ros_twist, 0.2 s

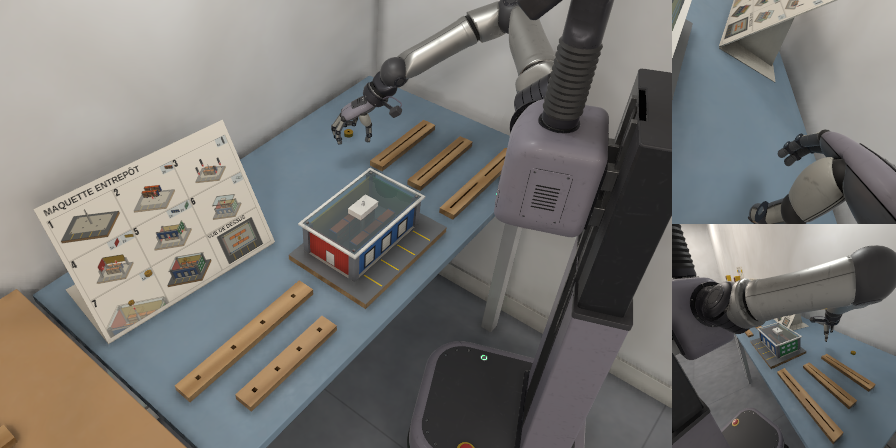R 497 -269 835, -1 1 -100, 95 32 -1, 56, tips 13 5 105, 20 74 105, 5 74 105, -8 34 55. Base. Camera 123 1002 1809, 23 -69 -69, -95 -31 -1

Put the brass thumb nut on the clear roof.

twist: {linear: {x: 0.080, y: -0.196, z: -0.061}, angular: {x: 0.00, y: 0.00, z: 0.57}}
gripper: {position: 0.056}
thumb: {thumb_x: 0.000, thumb_y: 0.000, thumb_z: 0.000}
index: {index_x: 0.000, index_y: 0.000, index_z: 0.000}
middle: {middle_x: 0.000, middle_y: 0.000, middle_z: 0.000}
ring: {ring_x: 0.000, ring_y: 0.000, ring_z: 0.000}
cmd_vel: {linear: {x: 0.000, y: 0.000}, angular: {z: 0.00}}
